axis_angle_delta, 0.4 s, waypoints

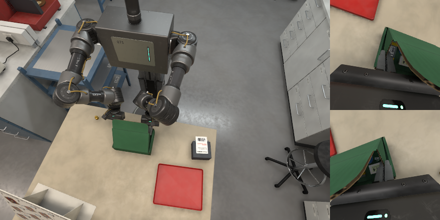R 434 -102 1012, 52 3 -85, -5 -100 -6, 2. L 427 119 1012, 52 1 -85, 11 -99 6, 2. Base. Camera 755 279 2036, -44 -8 -89, -19 98 0

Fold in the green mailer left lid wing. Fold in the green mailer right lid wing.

right position: 0.0 -0.4 0.0; rotation: 0.46 0.52 -0.72 0.5; gripper: 1.9
left position: 0.1 0.1 -0.2; rotation: -0.49 0.67 0.56 0.4; gripper: 0.4
base: 0.0 0.0 0.0
